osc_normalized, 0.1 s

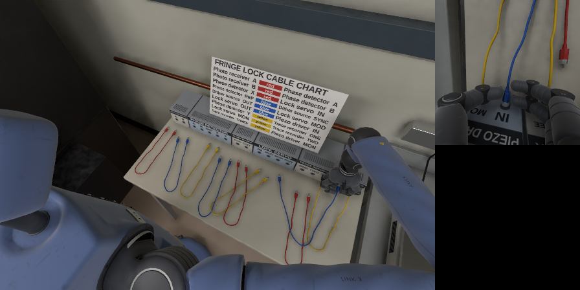R 674 -605 36, 0 -15 -99, -5 99 -15, 11, tips 0 -18 158, 15 14 160, -15 17 160. Base. Camera 135 -369 1001, 45 31 -84, 47 -88 -7

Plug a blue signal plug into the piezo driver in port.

[0.000, 0.000, 0.000, 0.000, 0.000, 0.000, 0.78, 0.000, 0.000, 0.000, 0.000, 0.000, 0.000, 0.000, 0.000, 0.000, 0.000, 0.000, 0.000]
